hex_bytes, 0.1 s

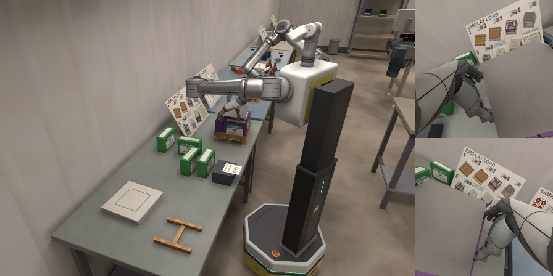R 197 788 1775, -5 98 -19, -93 2 36, 92, tips 10 -2 134, 24 109 136, 7 104 135, -11 105 132. L 146 791 1566, 6 98 20, 99 -3 -13, 92, tips 10 1 134, 24 -107 136, 7 -107 135, -11 -105 131. Base. Camera 986, 0 51 86, 100 0 0

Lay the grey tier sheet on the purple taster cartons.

7F680280280080080021180080080080080080080080080080080080080980080480080080021B800800800800800800800800800800800800800800800
